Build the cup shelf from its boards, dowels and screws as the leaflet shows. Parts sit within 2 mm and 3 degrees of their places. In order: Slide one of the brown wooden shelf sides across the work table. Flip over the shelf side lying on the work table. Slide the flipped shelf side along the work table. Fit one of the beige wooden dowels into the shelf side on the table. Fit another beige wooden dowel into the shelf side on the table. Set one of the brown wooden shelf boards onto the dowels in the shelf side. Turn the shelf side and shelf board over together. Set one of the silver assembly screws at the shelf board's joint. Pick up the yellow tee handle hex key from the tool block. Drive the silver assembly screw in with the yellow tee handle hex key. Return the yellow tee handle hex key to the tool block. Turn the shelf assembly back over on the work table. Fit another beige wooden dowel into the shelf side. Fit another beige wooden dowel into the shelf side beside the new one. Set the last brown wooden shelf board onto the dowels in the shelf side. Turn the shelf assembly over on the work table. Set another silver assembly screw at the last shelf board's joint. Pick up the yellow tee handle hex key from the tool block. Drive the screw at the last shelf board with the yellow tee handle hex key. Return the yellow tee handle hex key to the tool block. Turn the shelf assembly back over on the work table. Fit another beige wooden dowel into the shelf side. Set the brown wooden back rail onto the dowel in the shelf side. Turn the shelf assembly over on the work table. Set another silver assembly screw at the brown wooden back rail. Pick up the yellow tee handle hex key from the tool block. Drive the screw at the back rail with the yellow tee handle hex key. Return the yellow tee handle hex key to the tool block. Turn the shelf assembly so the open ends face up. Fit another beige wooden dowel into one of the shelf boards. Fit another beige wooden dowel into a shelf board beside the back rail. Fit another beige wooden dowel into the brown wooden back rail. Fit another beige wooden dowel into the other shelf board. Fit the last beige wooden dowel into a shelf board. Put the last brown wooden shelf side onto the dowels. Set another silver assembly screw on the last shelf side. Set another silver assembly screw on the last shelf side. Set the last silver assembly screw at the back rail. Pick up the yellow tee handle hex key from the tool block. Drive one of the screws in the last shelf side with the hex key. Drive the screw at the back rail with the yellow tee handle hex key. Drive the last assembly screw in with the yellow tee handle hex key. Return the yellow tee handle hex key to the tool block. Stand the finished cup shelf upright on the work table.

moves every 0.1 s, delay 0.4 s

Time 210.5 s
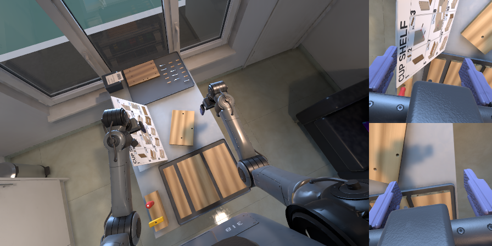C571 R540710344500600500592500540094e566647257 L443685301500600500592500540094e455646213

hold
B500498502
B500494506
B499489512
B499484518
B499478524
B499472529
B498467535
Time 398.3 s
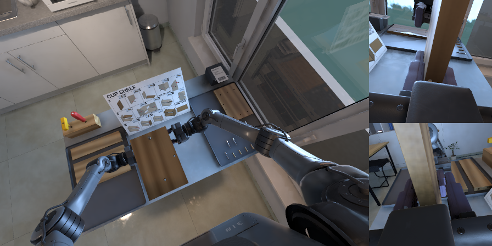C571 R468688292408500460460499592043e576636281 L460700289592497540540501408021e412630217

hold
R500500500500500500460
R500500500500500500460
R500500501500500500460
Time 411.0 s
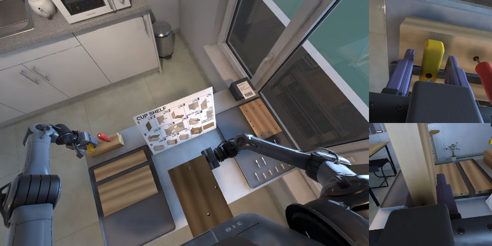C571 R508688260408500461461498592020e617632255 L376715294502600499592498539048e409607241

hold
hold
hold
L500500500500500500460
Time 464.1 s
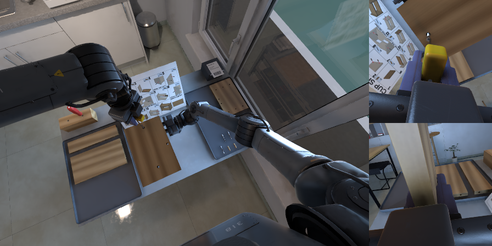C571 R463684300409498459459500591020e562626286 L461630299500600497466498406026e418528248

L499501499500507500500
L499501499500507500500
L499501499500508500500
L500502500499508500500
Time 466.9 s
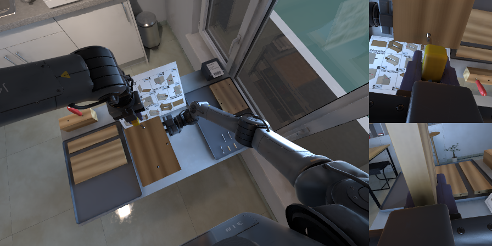C571 R463684300409498459459500591020e562626286 L461630299497600498407497463026e423523248

L501501500500503501500
L500501500500503501500
L499501500500503500500
L500501500500502500500
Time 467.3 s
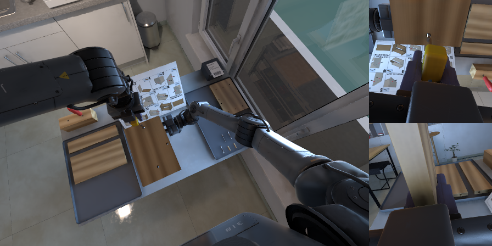C571 R463684300409498459459500591020e562626286 L461630299498600499404497472026e423522248

L500501499500502500500
L500501500500503500500
L499502500500503500500
L499501500500502500500
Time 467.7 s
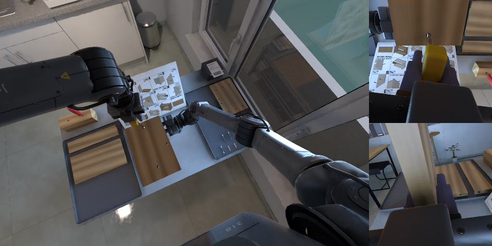C571 R463684300409498459459500591020e562626286 L461630299497600499403497476026e423522248

L500501499500502500500
L501501500500504501500
L500501500500506501500
L500502500500507500500
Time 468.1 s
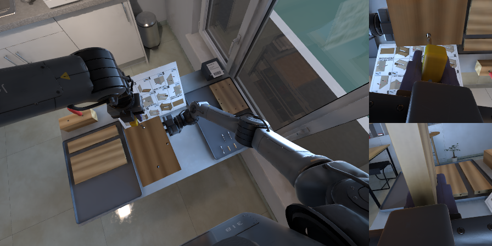C571 R463684300409498459459500591020e562626286 L461630299497600499402497480026e423522248

L500501500500508500500
L499501499500508500500
L499501500500508500500
L499501500500508500500
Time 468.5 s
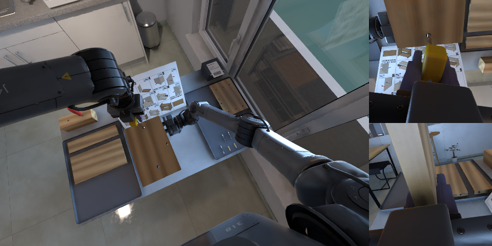C571 R463684300409498459459500591020e562626286 L461630299497600499401497487026e424521248

L501502500500508501500
L501501500500508501500
L499501500500508500500
L499501500500508500500
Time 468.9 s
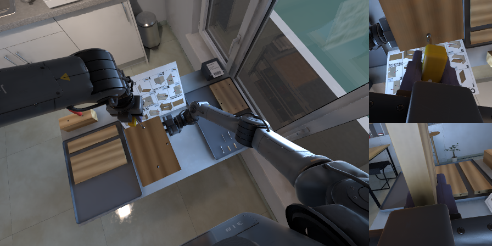C571 R463684300409498459459500591020e562626286 L461630299497600499400497499026e424521247

L500501500500508500500
L500501500500508500500
L499502500500508500500
L499502500500508500500
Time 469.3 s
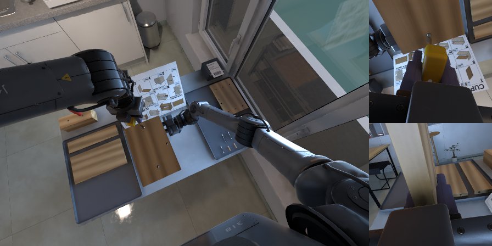C571 R463684300409498459459500591020e562626286 L461630299497600500401497512026e425520247

L500501500500508500500
L500501500500507501500
L500501500500507501500
L499502500500508500500
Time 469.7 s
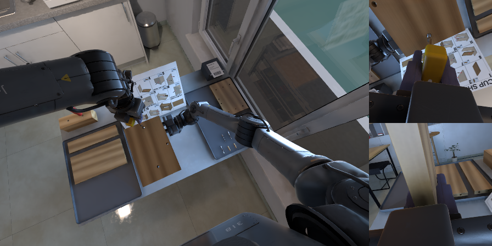C571 R463684300409498459459500591020e562626286 L461630299497600500403497524026e425519247

L500501500500508500500
L500501500500508500500
L499501500500508500500
L499501500500508500500
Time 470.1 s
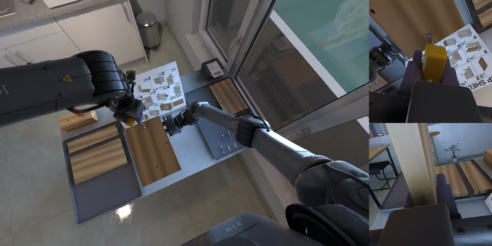C571 R463684300409498459459500591020e562626286 L461630299497600500406497535026e426519247

L499501500500508500500
L500501500500508501500
L500502500500508501500
L500501500500508500500
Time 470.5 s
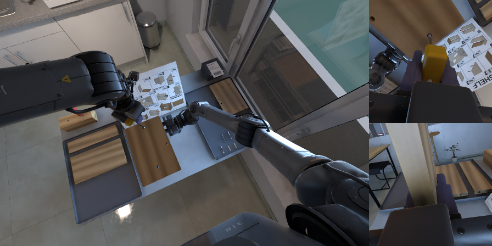C571 R463684300409498459459500591020e562626286 L461630299497600501411497546026e426518247

L500501500500508500500
L499502501500506500500
hold
L500502500
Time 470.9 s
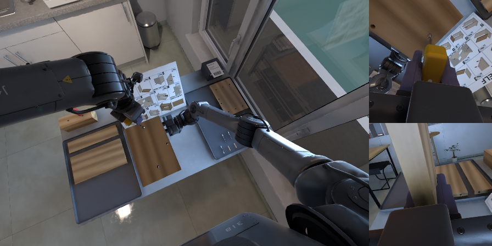C571 R463684300409498459459500591020e562626286 L461630299497600501418497557026e427517247

hold
hold
L500499500500500500500
L500498500
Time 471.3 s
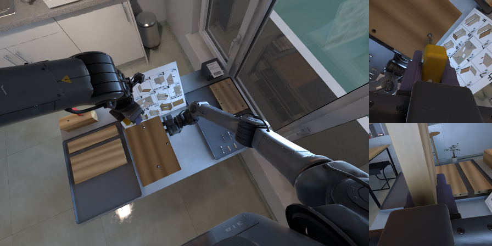C571 R463684300409498459459500591020e562626286 L461630299497600501422497563026e427517247

L500496500
L500495501e496501499
hold
L500499500
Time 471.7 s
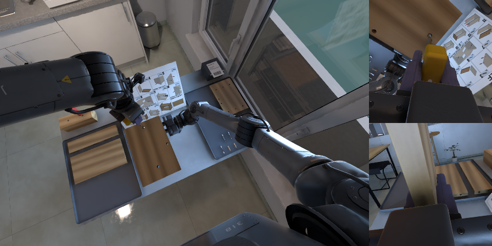C571 R463684300409498459459500591020e562626286 L461630299497600501422497563026e427517247

hold
hold
L500499499501490500500e494506501
L499499499501473500500
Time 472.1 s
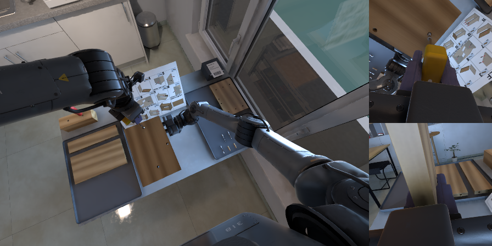C571 R463684300409498459459500591020e562626286 L461629299497600501422497563026e426517246

L499500500500462500500
L500500501499458500500
L500500500500458500500
L499500500500458500500
L500500499500458500500
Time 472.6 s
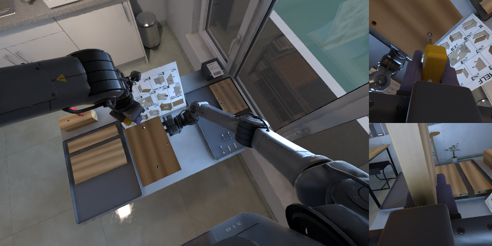C571 R463685300409498459459500591020e562626286 L461629298497600501411497546026e424519246

L501500499500458501500e496509502
L501500500500458501500
L501500500500458500500
L500500500500458500500e494509500
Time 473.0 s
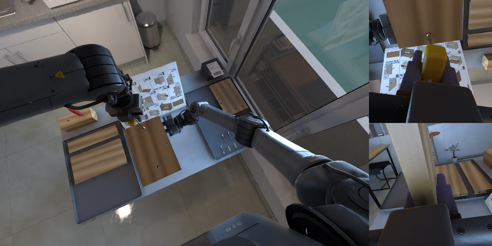C571 R463685300409498459459500591020e562626286 L461629299497600499402497483026e420525248

L500500500500458500500e497503500
L500499500500458500500
L500500501500458500500
L499501500500458499500e494510499
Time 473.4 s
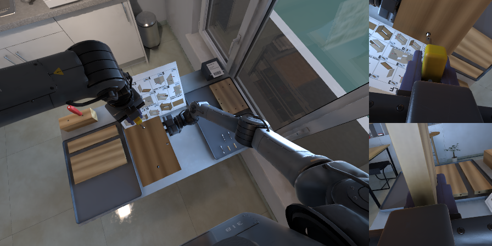C571 R463684300409498459459500591020e562626286 L461629298498600498432497427026e418529248

L500500500500458500500
L500499500500467500500
L500499501500485500500
hold
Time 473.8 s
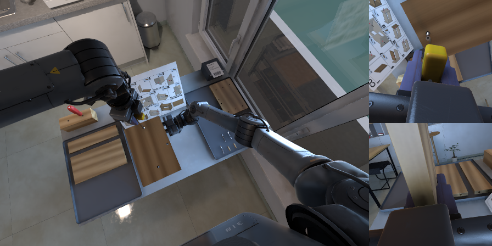C571 R463685300409498459459500591020e562626286 L461629298500600497491497400026e415533249

L500500499500500500500
L500500499
hold
hold
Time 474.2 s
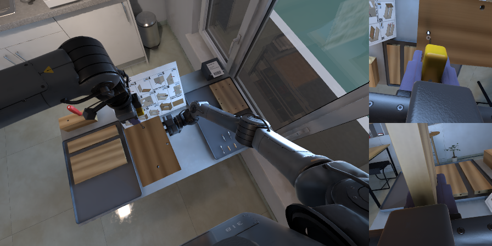C571 R463684300409498459459500591020e563626286 L461628299502600498536497407026e413535248

hold
hold
hold
L500500501
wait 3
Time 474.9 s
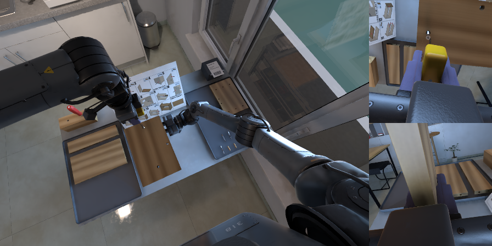C571 R463684300409498459459500591020e563627286 L461628298502600498536497407026e413535248

hold
hold
hold
hold
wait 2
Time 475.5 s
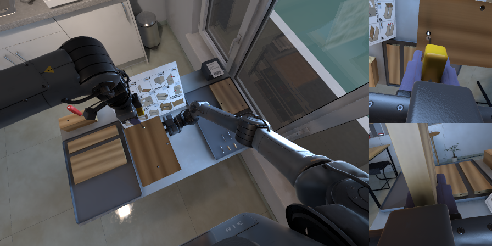C571 R463684300409498459459500591020e563626286 L461628299502600498536497407026e414535248

L499500500
hold
hold
hold
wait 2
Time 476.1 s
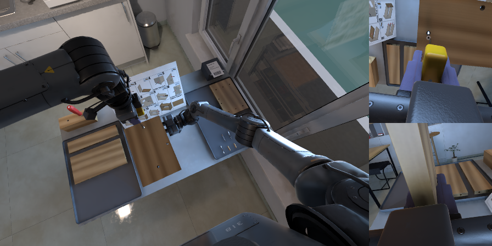C571 R463684300409498459459500591020e563626286 L461628299502600498536497407026e413535248

hold
hold
hold
hold
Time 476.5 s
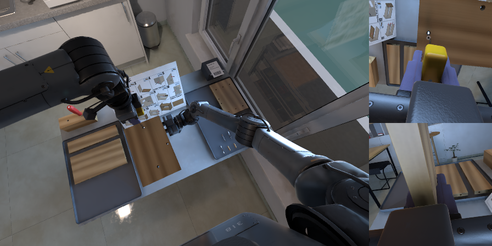C571 R463684300409498459459500591020e563626286 L461629299502600498536497407026e413535248

L500501500
L500502500
L499503500
L499503500
L500502500
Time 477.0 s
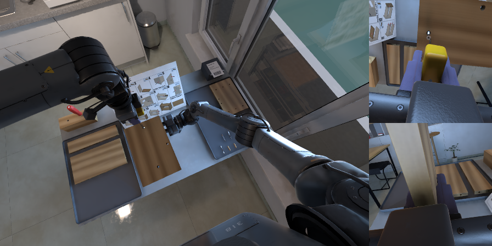C571 R463684300409498459459500591020e563626286 L461629299502600498536497407026e413535248

L500502500
L499502500
hold
L500503499
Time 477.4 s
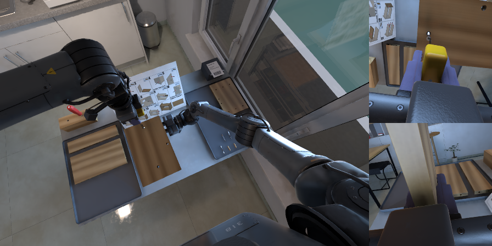C571 R463684300409498459459500591020e563626286 L461630298502600498536497407026e413536248

hold
L500502500
hold
hold
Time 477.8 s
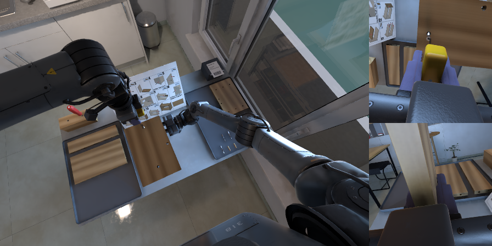C571 R463684300409498459459500591020e563627286 L461630299502600498536497407026e413536248

hold
hold
hold
hold
L499501499
